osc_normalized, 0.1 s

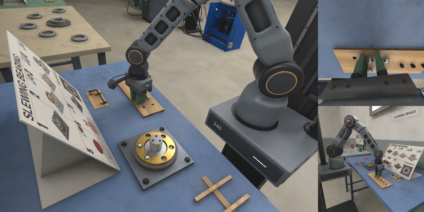R 358 -306 24, 0 0 -100, 17 -99 0, 23. Base. Camera 652 214 482, -47 -61 -63, -83 55 8

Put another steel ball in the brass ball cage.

[0.000, 0.000, 0.000, 0.000, 0.000, 0.000, 0.52, 0.000, 0.000, 0.000]
